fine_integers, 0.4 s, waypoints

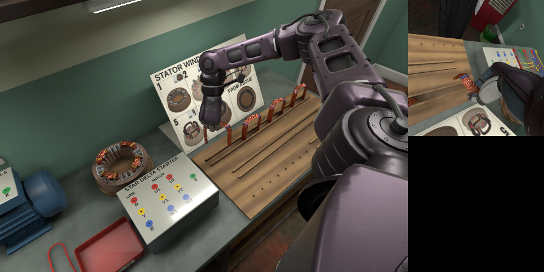R 366 -415 146, 3 -25 -97, -24 94 -25, 2, tips 13 25 105, 14 43 106, 6 37 58, -8 35 51, -18 33 47. Base. Camera 161 58 674, 32 -59 -74, -90 -43 -4
36646,-41548,14587,3811,-30908,3937,236,1270,2497,10464,1391,4328,10553,557,3659,5811,-841,3466,5120,-1807,3310,4691,0,0,0

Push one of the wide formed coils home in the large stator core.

38691,-39422,17279,-3400,-30314,4073,0,1272,3197,10280,1471,4058,10384,554,3693,5873,-844,3473,5096,-1788,3307,4776,0,1,1
